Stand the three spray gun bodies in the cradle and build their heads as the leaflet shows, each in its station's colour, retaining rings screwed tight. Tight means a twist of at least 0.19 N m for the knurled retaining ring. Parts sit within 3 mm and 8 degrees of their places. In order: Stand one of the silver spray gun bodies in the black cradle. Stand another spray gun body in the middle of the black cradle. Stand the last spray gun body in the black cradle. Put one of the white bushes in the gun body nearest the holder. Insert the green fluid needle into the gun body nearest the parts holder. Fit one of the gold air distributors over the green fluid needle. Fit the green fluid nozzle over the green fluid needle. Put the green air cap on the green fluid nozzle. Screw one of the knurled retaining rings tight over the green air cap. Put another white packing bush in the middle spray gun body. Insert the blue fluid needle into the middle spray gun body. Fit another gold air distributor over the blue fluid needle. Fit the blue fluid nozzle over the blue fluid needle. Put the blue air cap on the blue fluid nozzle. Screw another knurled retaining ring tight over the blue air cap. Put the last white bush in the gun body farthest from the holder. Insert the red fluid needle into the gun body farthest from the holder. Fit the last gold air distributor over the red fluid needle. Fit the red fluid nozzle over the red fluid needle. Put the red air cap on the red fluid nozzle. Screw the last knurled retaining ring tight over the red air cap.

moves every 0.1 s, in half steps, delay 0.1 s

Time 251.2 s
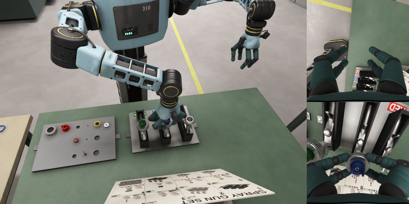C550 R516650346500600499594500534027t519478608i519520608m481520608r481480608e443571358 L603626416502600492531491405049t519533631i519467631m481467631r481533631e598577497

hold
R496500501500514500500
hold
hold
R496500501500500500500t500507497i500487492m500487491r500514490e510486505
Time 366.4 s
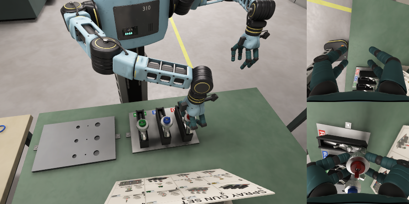C550 R539649350499600500524500403027t519478609i519521609m481521609r481478609e464583367 L603626416502600492531491405049t519533631i519467631m481467631r481533631e598577497

R496500501500628500500
R496500501500630500500
R497500500500630500500
R499500501500630500500
R497500500500628500500
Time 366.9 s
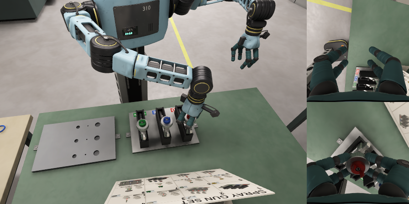C550 R539649350500600500433500426027t519478609i519521609m481521609r481478609e465582367 L603626416502600492531491405049t519533631i519467631m481467631r481533631e598578497

R496500501500628500500
R496500501500628500500
R496500501500630500500
R497500500500630500500
R497500500500630500500
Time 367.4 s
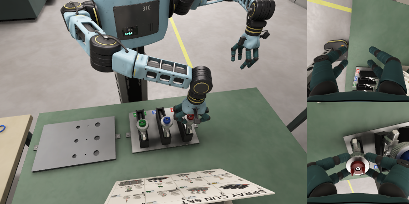C550 R539649350500600500401500513027t519478609i519521609m481521609r481478609e464582366 L603626416502600492531491405049t519533631i519467631m481467631r481533631e598578497

R497500500500628500500
R496500501500628500500
R496500501501628501500
R496500501501630501500
R497500500501630501500
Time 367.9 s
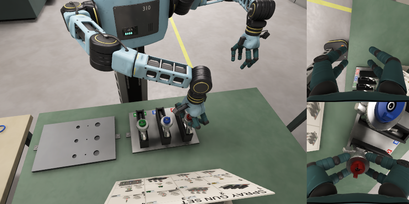C550 R539649350501600500455500589027t519478609i519521609m481521609r481478609e464581366 L603626416502600492531491405049t519533631i519467631m481467631r481533631e598578497

R497500500500630500500m500488493r500513492
R496500501500628500500e510490505
R496500501500628500500
R496500501500628500500
R496500501500630500500
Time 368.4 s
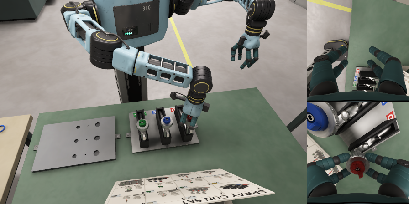C550 R539649350500600500549500587027t519478609i519521609m481521609r481479609e465579367 L603626416502600492531491405049t519533631i519467631m481467631r481533631e598577497

R496500501500630500500
R497500500500622500500
R496500501500584500500
R496498501500544500500
hold
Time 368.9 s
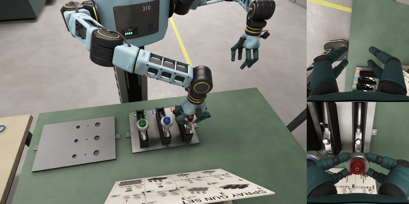C550 R539649350500600499599500515027t519478609i519521609m481521609r481479609e466577368 L603626416502600492531491405049t519533631i519467631m481467631r481533631e598577497

hold
hold
Rt500505498i500491496m500491495r500510495
R496500501500502500500t500502499i500497498m500497498r500503498
Rt500499500i500501500m500501500r500499500
Rt500497500i500503500m500503500r500497500
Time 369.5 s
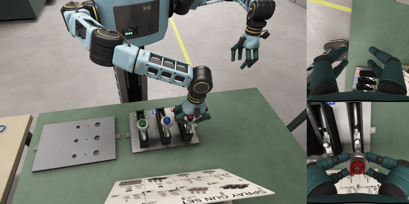C550 R539649350500600500600500508028t519478609i519522609m481522609r481478609e466577367 L603626416502600492531491405049t519533631i519467631m481467631r481533631e598577497

Rt500496501i500504501m500504501r500496501
R499500501500492500500t500495503i500505503m500505503r500495503
R499498501501456499500i500505503m500505503
R497498503501414499500t500498502i500502502m500502502
R496498501500382500500r500499500
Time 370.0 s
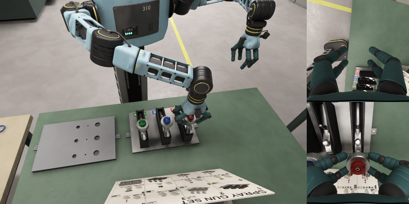C550 R539650350500600500598500522040t519472612i519528612m481528612r481472612e466578368 L603626416502600492531491405049t519533631i519467631m481467631r481533631e598577497

R496498501500370500500
R499498501500366500500
R497498503500366500500
R497500503499366499500t500501499
R496500501499368499500
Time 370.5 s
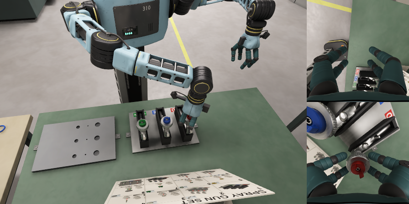C550 R539649350500600500536500593040t519472612i519528612m481528612r481473612e465579367 L603626416502600492531491405049t519533631i519467631m481467631r481533631e598577497

R496500501500368500500
R496498501500368500500
R499498501500366500500
R499498501500366500500
R497500503500366500500
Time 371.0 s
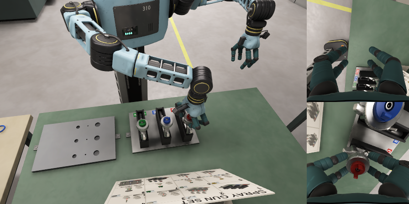C550 R539649350500600500441500581039t519473611i519528612m481528612r481473612e465581367 L603626416502600492531491405049t519533631i519467631m481467631r481533631e598577497

R496500501499368499500
R496498501500368497500
R497498500500368497500
R497498500500366500500
R497498500500366500500
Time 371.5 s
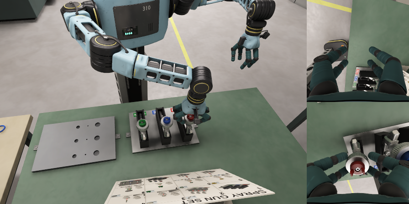C550 R539650350500600500400500493039t519473611i519528612m481528612r481473612e464582367 L603626416502600492531491405049t519533631i519467631m481467631r481533631e598577497

R497498503500366500500
R497500503500368500500
R496500501500368500500
R496500501500368500500
R496498501501366499500
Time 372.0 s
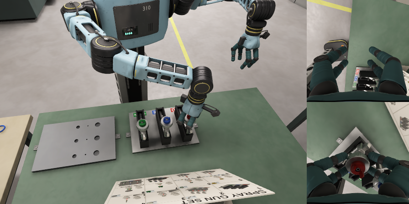C550 R539650350499600500453500412039t519473611i519528612m481528612r481473612e465583367 L603626416502600492531491405049t519533631i519467631m481467631r481533631e598577497

R497498503501366499500
R499498501501368499500
R499498501499374499500
R496498501499412499500
R496498501500454500500
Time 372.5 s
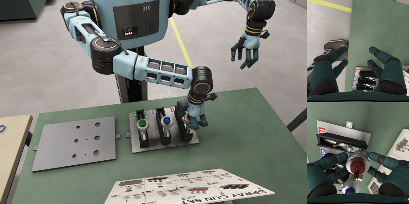C550 R539649350500600500547500412039t519473611i519528612m481528612r481473612e465584367 L603626416502600492531491405049t519533631i519467631m481467631r481533631e598577497

hold
hold
hold
R496500501500502500500t500503498i500497497m500497497r500503497
R496500501499504499500i500492497m500492497r500508498
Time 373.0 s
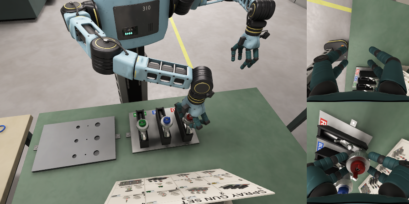C550 R539649350499600500557501418039t519473611i519528612m481528612r481473612e465584367 L603626416502600492531491405049t519533631i519467631m481467631r481533631e598577497

Rt500503498r500503498
Rt500503499i500497499m500498499r500503499
Rt500500499m500499499
R497498503500506500500t500502499i500496498m500496498r500505498
R497498503500542500500t500503498i500492496m500492496r500508496
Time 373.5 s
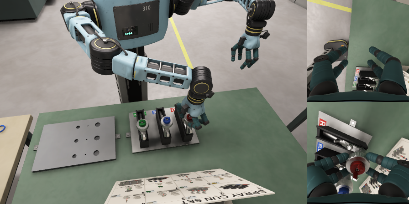C550 R539650350500600500556500417032t519476609i519523610m481523610r481477610e464584366 L603626416502600492531491405049t519533631i519467631m481467631r481533631e598577497

R497498503500584500500t500505498i500491495m500491495r500509495
R497498503500614500500
R497496503500624500500
R496496501500626500500
R496496501500626500500e507492502
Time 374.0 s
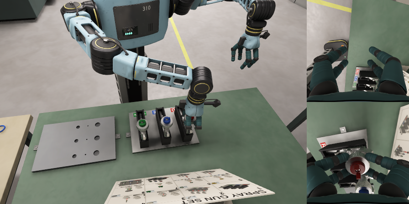C550 R539650350499600500491500400029t519477609i519522609m481521609r481478609e464584367 L603626416502600492531491405049t519533631i519467631m481467631r481533631e598577497

R497496500500628500500
R497496500499628499500
R496496501500628500500
R496498501500626500500
R496498501500626500500
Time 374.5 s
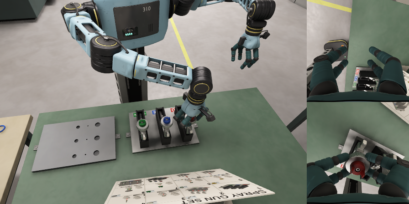C550 R539650350500600500413500450029t519477609i519522609m481521609r481478609e464582367 L603626416502600492531491405049t519533631i519467631m481467631r481533631e598578497

R497496503500626500500
R496496501500628500500
R496498501500628500500
R496498501500626500500
R496498501500626500500
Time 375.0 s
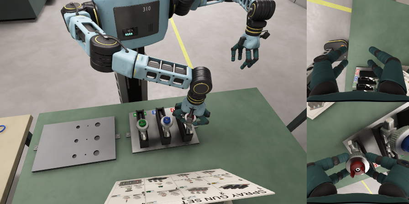C550 R539650350501600500409500542029t519477609i519522609m481521609r481478609e464582366 L603626416502600492531491405049t519533631i519467631m481467631r481533631e598578497

R496496501501626501500
R497496500501628501500
R497498500500628500500
R497498503500628500500
R497498503500626500500
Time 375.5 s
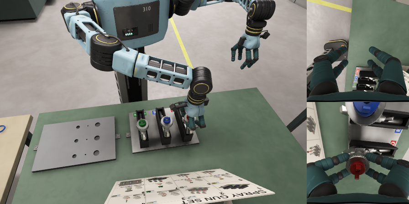C550 R539650350500600500483500598029t519477609i519522609m481521609r481478609e465581367 L603626416502600492531491405049t519533631i519467631m481467631r481533631e598578497

R496496501500626500500
R496496501500626500500
R496498501500620500500
R497498503500584500500
R497496503500544500500
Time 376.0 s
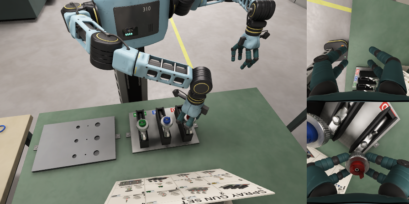C550 R539650350500600499569500573029t519477609i519522609m481521609r481478609e465580367 L603626416502600492531491405049t519533631i519467631m481467631r481533631e598578497

hold
hold
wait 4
R494494503
hold
hold
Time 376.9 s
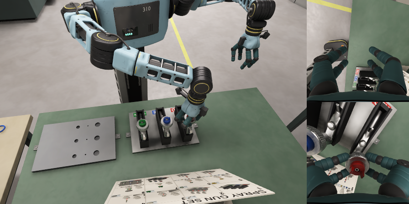C550 R539650350500600500576500565029t519477609i519522609m481521609r481478609e465579367 L603626416502600492531491405049t519533631i519467631m481467631r481533631e598578497

hold
Rt500503499i500494497m500495498r500506498
R497496503500502500500t500501499i500498499m500498499r500502499
Rt500499500i500501500m500501500r500499500
Rt500498501i500503500m500503500r500497500
Rt500497502i500504501m500504501r500497501
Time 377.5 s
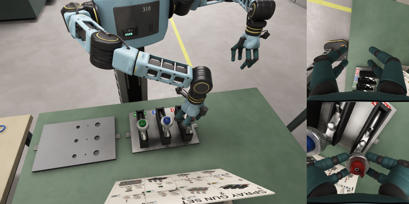C550 R539650350500600500577500564031t519475609i519523610m481523609r481477610e465579367 L603626416502600492531491405049t519533631i519467631m481467631r481533631e598578497

R496498501500494500500t500496503i500505502m500505502r500496502
R496498501500458500500t500498502
R496500501500416500500
R497500500500384500500i500501501m500501501
R499500501500372500500
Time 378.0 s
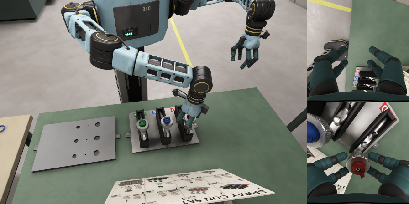C550 R539649350500600500554500584039t519472612i519527612m481527611r481473611e465579367 L603626416502600492531491405049t519533631i519467631m481467631r481533631e598578497

R497498503500370500500
R497498503500370500500
R496498501500370500500
R496498501500370500500e504502502
R496500501500370500500
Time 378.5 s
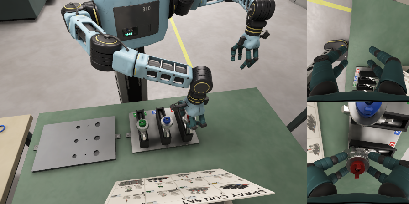C550 R539649350500600500460500592040t519472612i519528612m481528612r481473612e465581367 L603626416502600492531491405049t519533631i519467631m481467631r481533631e598578497

R496500501501370499500
R497500503501372499500
R499498501499372499500
R499498501499370499500
R497498500499370499500
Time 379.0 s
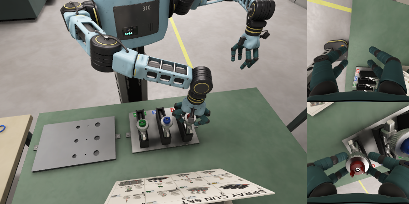C550 R539650350500600500402500519040t519472612i519528612m481528612r481473612e465582367 L603626416502600492531491405049t519533631i519467631m481467631r481533631e598577497

R496498501500370500500
R496498501500370500500
R497498503501370499500
R497498503501370499500
R496500501500372500500
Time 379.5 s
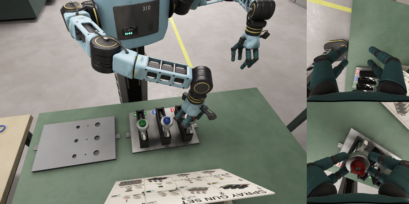C550 R539649350500600500430500428040t519472612i519528612m481528612r481473612e465583367 L603626416502600492531491405049t519533631i519467631m481467631r481533631e598577497

R496500501500370500500
R497498500500370500500
R497498500501370499500
R497498500500370497500
R496498501499378499500
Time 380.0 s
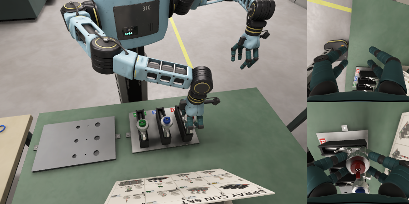C550 R539650350499600500521500402040t519472612i519528612m481528612r481473612e465583367 L603626416502600492531491405049t519533631i519467631m481467631r481533631e598577497

R497498503500414500500
R497498503500456500500
hold
hold
hold
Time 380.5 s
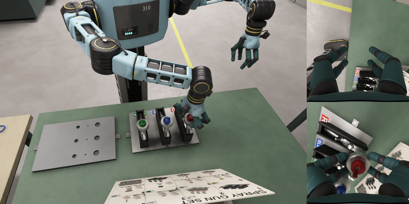C550 R539649350500600500564500423040t519472612i519528612m481528612r481473612e464584366 L603626416502600492531491405049t519533631i519467631m481467631r481533631e598577497

hold
hold
R497500500
R497502500
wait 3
R497498503500502500500t500503497i500497497m500497497r500504497
Rt500501500i500499500m500499500r500501500
Rt500503499i500495498m500495498r500504498
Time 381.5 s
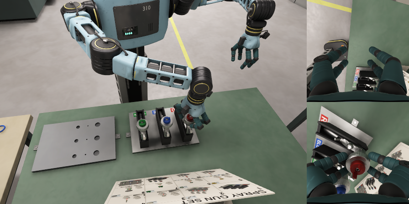C550 R539650350500600500563500423039t519473612i519528612m481527611r481473611e464584366 L603626416502600492531491405049t519533631i519467631m481467631r481533631e598577497

Rt500503499i500497499r500503499
Rt500502498i500498498m500497499
R496500501500508500500t500502498i500498498m500502500r500504499
R496498501500544500500t500499500i500501500m500498499r500502499
R496498501500584500500t500501500i500498499m500494497r500504498
R497498500500614500500t500503499i500495498m500490495r500506497
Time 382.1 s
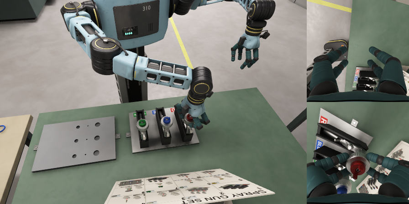C550 R539650350500600500557500418032t519476610i519524610m481525610r481478609e464584367 L603626416502600492531491405049t519533631i519467631m481467631r481533631e598577497

R497500500500624500500t500504498i500493497r500506497
R497498500500626500500t500504498m500494497
R496498501500626500500
R496498501500626500500m500496498e504488502
R496498501500628500500
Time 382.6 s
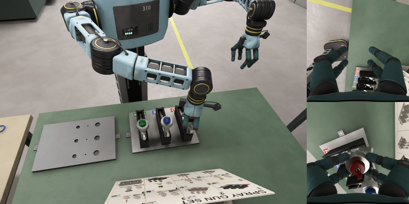C550 R539650350500600501472501404030t519476609i519522609m481520608r481479609e464584367 L603626416502600492531491405049t519533631i519467631m481467631r481533631e598577497

R497498500499628501500r500506497
R499498501500628500500
R497498500500626500500
R496498501500626500500
R496498501500626500500
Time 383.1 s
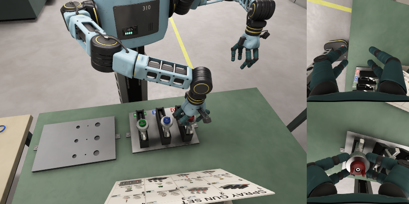C550 R539650350500600500405500468030t519477609i519522609m481520608r481479609e465582367 L603626416502600492531491405049t519533631i519467631m481467631r481533631e598577497

R496498501500626500500
R496498501500628500500
R496498501500628500500
R496498501501628501500
R497498500501626501500
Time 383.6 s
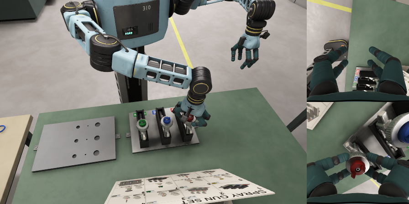C550 R539650350501600500420501560030t519477609i519523609m481520609r481479608e464581366 L603626416502600492531491405049t519533631i519467631m481467631r481533631e598577497

R497498500501626501500
R496498501500626500500
R497498503500626500500
R497498503500628500500
R497498503500628500500
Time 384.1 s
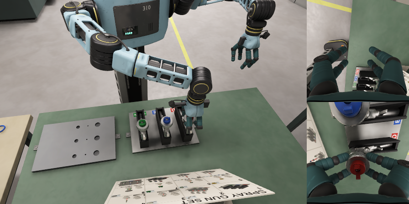C550 R539650350500600500502500600030t519477609i519523609m481521609r481480608e465580367 L603626416502600492531491405049t519533631i519467631m481467631r481533631e598577497

R497498503500620500500
R496498504500584500500
hold
hold
R496498501500502500500
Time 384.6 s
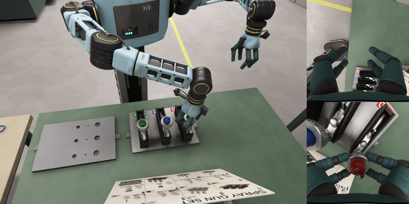C550 R539650350500600500570500572030t519477609i519523609m481521608r481479608e465579367 L603626416502600492531491405049t519533631i519467631m481467631r481533631e598577497

hold
hold
R496498501500502500500t500502499i500496498m500497499r500504498
Rt500501499i500499499m500499499r500501499
Rt500499500i500501500m500501500r500499500
Rt500498501i500503501m500503500r500497500
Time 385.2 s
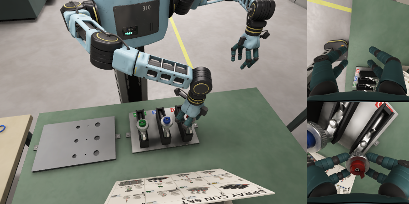C550 R539650350500600500571500570032t519476609i519524609m481522609r481478609e465579367 L603626416502600492531491405049t519533631i519467631m481467631r481533631e598577497

Rt500497502i500503502m500504501r500496501
R497498503500494500500t500496503i500504503m500506503r500494503
R497500503500456500500i500504503m500506504r500494504
R499500501500410500500t500499500i500502501m500503502r500497502
R497498500499378499500r500499501
R497498500499366499500i500499499
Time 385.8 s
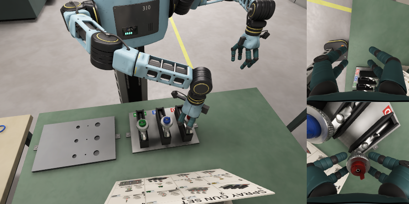C550 R539650350500600500545500589040t519472612i519528612m481528612r481472612e465580367 L603626416502600492531491405049t519533631i519467631m481467631r481533631e598577497

R496498501499364499500
R497500503500364500500
R497498503500364500500
R497500503500364500500
R496498501499364499500
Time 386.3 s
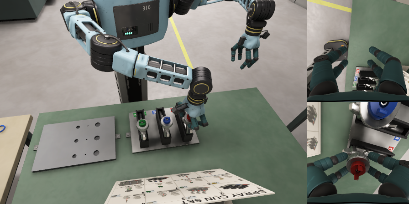C550 R539650350500600500447500585038t519473611i519527612m481527612r481472612e465581367 L603626416502600492531491405049t519533631i519467631m481467631r481533631e598577497

R496498501499364499500
R496498501500364500500
R496500501500364500500
R499500501500364500500
R499498501499364499500
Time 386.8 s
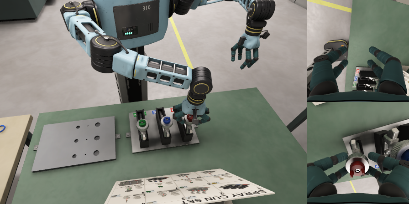C550 R539650350500600500400500498038t519473611i519527612m481527612r481472612e465582367 L603626416502600492531491405049t519533631i519467631m481467631r481533631e598577497

R499498501499364499500
R496498501500364500500
R496500501500364500500
R496498501500364500500
R496498501501364499500
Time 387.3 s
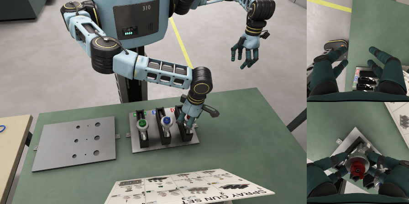C550 R539650350500600500450500413038t519473611i519527612m481527612r481472612e465583367 L603626416502600492531491405049t519533631i519467631m481467631r481533631e598577497

R496498501501364499500
R497498503500362500500
R499500501500370500500
R499500501500408500500
hold
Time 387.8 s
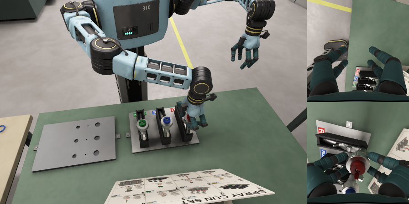C550 R539650350500600500547500412038t519473611i519527612m481527612r481472612e464584367 L603626416502600492531491405049t519533631i519467631m481467631r481533631e598577497

R496498501
hold
hold
Rt500503497i500496497m500496497r500503497
R497498503500502500500t500503497i500492497m500492497r500508497
Rt500503498i500497498m500497498r500505498
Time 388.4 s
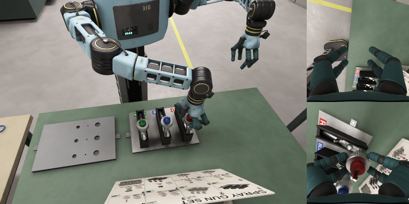C550 R539650350500600500557500418037t519474611i519527611m481527611r481473611e464584367 L603626416502600492531491405049t519533631i519467631m481467631r481533631e598577497

Rt500505500i500501500m500496499
Rt500502499i500497498m500498498r500503498
R497500500499508499500t500503498i500492496m500493496r500507496
R497500500500544500500t500505496i500487493m500490494r500510494
R497498500500584500500m500490495
